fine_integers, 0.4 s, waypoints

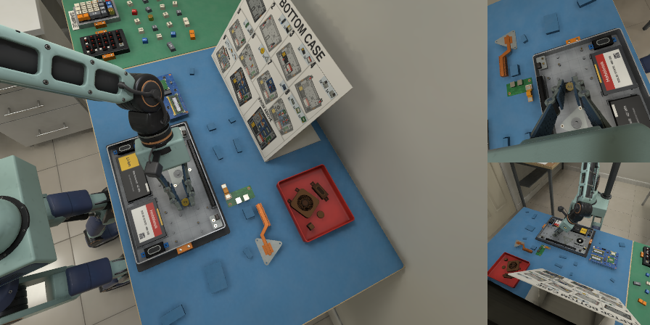R 425 -111 27, -3 -53 -85, -100 8 -1, 19. Camera 451 -280 632, 24 30 -92, 89 -45 8
42507,-11147,2739,18221,-19752,5323,1907

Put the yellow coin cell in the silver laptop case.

42522,-11132,2534,18243,-19775,5304,1530
